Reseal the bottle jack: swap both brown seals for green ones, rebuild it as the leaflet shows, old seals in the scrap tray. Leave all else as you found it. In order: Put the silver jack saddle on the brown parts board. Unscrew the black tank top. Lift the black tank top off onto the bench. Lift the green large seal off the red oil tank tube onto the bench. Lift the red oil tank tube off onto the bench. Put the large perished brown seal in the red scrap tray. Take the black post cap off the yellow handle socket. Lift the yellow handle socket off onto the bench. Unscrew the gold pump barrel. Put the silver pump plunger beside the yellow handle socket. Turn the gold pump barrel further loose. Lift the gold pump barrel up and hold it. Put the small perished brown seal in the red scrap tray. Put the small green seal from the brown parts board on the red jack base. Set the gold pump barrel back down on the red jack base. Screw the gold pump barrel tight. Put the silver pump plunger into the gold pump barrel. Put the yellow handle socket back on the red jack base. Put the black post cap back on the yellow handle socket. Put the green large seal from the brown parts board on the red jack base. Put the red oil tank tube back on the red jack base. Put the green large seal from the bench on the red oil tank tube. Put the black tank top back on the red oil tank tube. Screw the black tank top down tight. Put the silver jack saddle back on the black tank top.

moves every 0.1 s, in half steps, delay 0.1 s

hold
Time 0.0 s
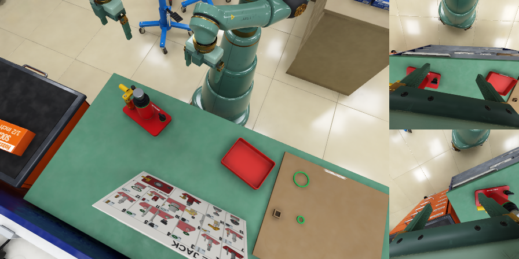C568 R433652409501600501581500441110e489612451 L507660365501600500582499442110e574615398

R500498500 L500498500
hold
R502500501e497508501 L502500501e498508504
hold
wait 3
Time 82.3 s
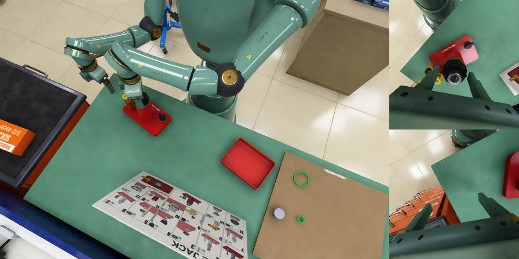C568 R404702384501600501581500441110e460665425 L450674350500600500508500400067e524624335

L501500503500602500500
L502500501498602499500e500518511
L499498502500602500500
L500500500500604500500
L500500500499604502500
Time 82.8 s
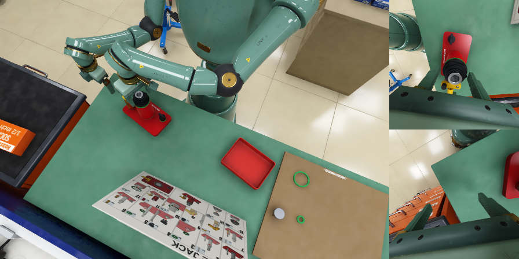C568 R404702384501600501581500441110e460666425 L451674354500600500425500434067e524628337

L500500500499602502500
L502500501500602500500
L502498501500602500500
L502498501500604500500
L500498500499604502500
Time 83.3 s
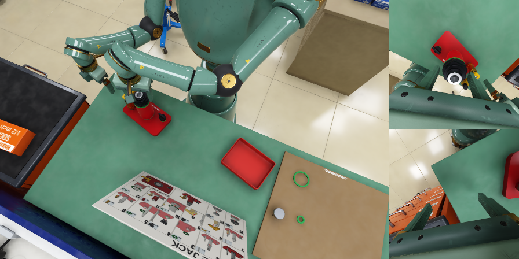C568 R404702384501600501581500441110e460665425 L454674354500600501402500521067e524630339

L500500500499602502500e499516513
L500500500500602500500
L499498502500602500500
L500498500500604500500
L500498500499604502500
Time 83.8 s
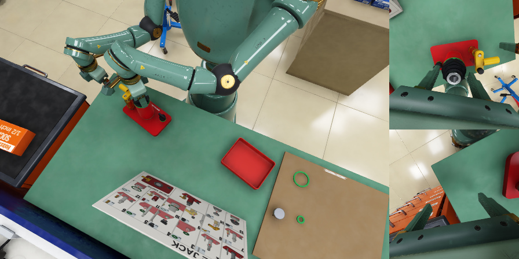C568 R404702384501600501581500441110e460665425 L457674352500600501459499591067e524633342

L502500501499600502500
L502498501500582500500
L502498501500560500500
L500498500500532500500
hold
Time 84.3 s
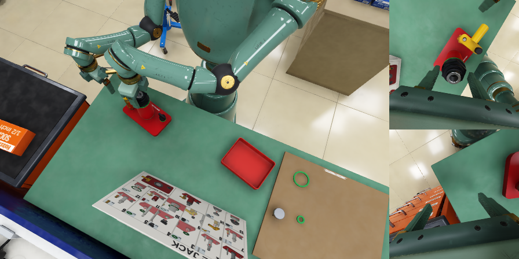C568 R404702384501600501581500441110e460665425 L457674349500600501530499595067e524634343

hold
hold
L502500501500500500491
hold
L502500501500500500491
L500500500500500500491
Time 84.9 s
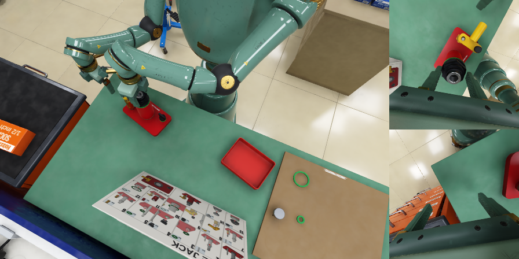C568 R404702384501600501581500441110e460665425 L457674349500600501532499595058e524635343

L500498500500500500491e498506506
hold
hold
L501498503500500500491
hold
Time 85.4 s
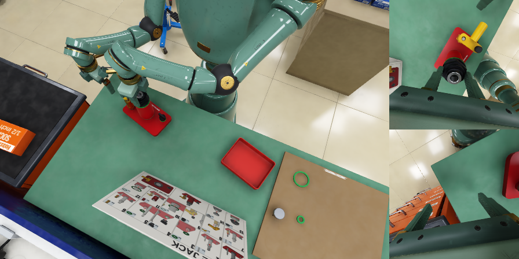C568 R404702383501600501581500441110e460666425 L457674349500600501532499595051e524635343

hold
L501498503500484500500
L501498503500468500500
L501498503500450500500
L499498502500436500500
L499496502500428500500
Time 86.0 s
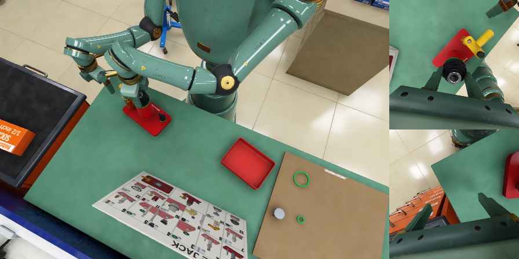C568 R404702384501600501581500441110e460666425 L457674350500600501506499600051e524635343

L499496502500428500500
L499496502500428500500
L499494502500428500500
L499494502500428500500
L499494502500428500500e499494497
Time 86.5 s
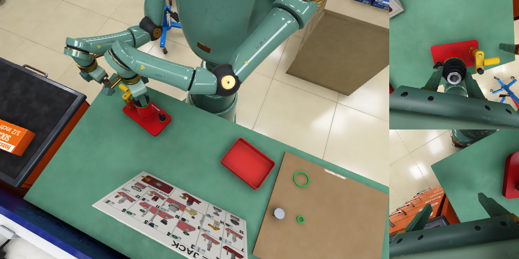C568 R404702383501600501581500441110e460666425 L456674352500600501444499583051e524633341

L499492502500428500500
L499492502500428500500
L499490502500428500500
L499490502500428500500
L499490502500430500500
